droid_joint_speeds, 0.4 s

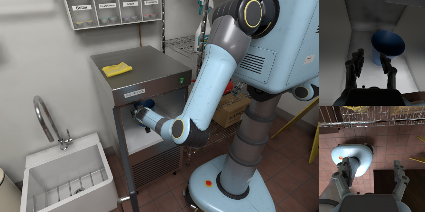R joints -14 3 119 3 -103 1, 281 -252 176, 0 0 -100, 0 -100 0, 104. L joints -16 31 89 73 -12 -40, 453 411 171, 87 -13 -48, -10 -99 8, 45. Torso joints 425. Camera -338 681 788, 72 -38 -58, -48 -88 -2

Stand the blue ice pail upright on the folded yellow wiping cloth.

[0.00, 0.00, 0.00, 0.00, 0.00, 0.00, 0.00, 0.58, -0.23, -0.73, 1.15, -0.33, -1.51, 0.56, 0.000]
